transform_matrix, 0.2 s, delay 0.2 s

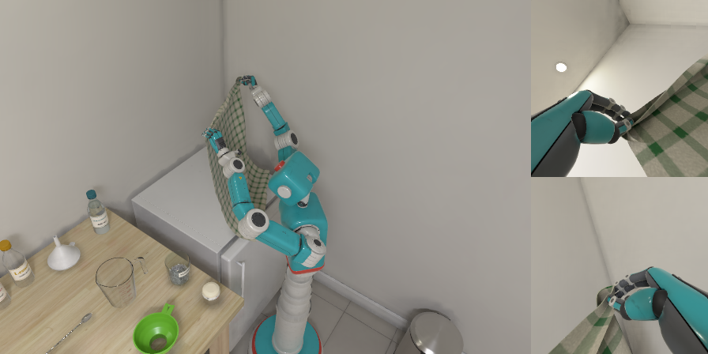R 179 -588 513, 75 -63 -19, -56 -77 31, 0, tips 10 29 81, 14 39 83, 3 39 82, -9 34 81, -18 35 72. L 345 -220 512, 56 -82 -10, -2 11 -99, 0, tips 12 -27 81, 14 -37 83, 3 -35 82, -9 -31 81, -18 -33 72. Camera 400 939 1322, -17 -73 -66, -98 18 5
right matrix: 0.340 -0.561 0.755 0.179 0.132 -0.766 -0.629 -0.588 0.931 0.313 -0.186 0.513; gripper: 0.000; thumb: 0.010 0.029 0.081; index: 0.014 0.039 0.083; middle: 0.003 0.039 0.082; ring: -0.009 0.034 0.081; little: -0.018 0.035 0.072
left matrix: -0.826 -0.025 0.563 0.345 -0.562 0.109 -0.820 -0.220 -0.041 -0.994 -0.104 0.512; gripper: 0.000; thumb: 0.012 -0.027 0.081; index: 0.014 -0.037 0.083; middle: 0.003 -0.035 0.082; ring: -0.009 -0.031 0.081; little: -0.018 -0.033 0.072

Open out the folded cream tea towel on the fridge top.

right matrix: 0.371 -0.511 0.775 0.215 0.076 -0.815 -0.574 -0.605 0.925 0.272 -0.264 0.453; thumb: 0.011 0.034 0.078; index: 0.014 0.033 0.080; middle: 0.003 0.037 0.081; ring: -0.009 0.035 0.081
left matrix: -0.820 -0.102 0.563 0.383 -0.571 0.201 -0.796 -0.239 -0.032 -0.974 -0.223 0.452; thumb: 0.011 -0.035 0.078; index: 0.013 -0.032 0.081; middle: 0.003 -0.034 0.081; ring: -0.009 -0.032 0.080
